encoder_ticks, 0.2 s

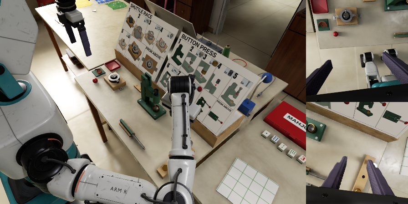R joints 86 59 -69 105 85 -96 35, 498 -297 187, 23 5 -97, 16 -99 -1, 50. L joints -23 140 50 102 137 -93 45, 379 225 343, 0 0 -100, 0 -100 0, 128. Torso joints 305. Base. Camera 107 -556 833, 44 49 -75, 74 -67 0
3032,2724,1265,3241,3017,950,2441,50,1790,3645,2613,3209,3612,995,2561,128,305,0,0,2048

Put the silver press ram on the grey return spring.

3033,2712,1254,3138,3040,896,2363,50,1791,3645,2613,3209,3613,994,2561,128,305,0,0,2048
